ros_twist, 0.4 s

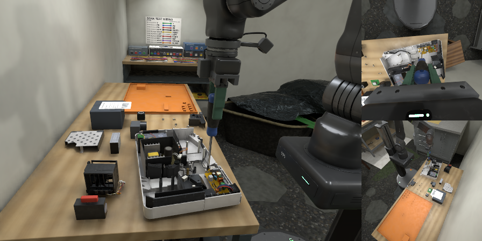R 455 68 201, 0 0 -100, -6 100 0, 32. Camera 566 523 379, -7 -91 -41, -100 6 5

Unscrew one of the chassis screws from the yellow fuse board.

twist: {linear: {x: 0.002, y: 0.001, z: 0.003}, angular: {x: 0.00, y: 0.01, z: -1.71}}
gripper: {position: 0.022}
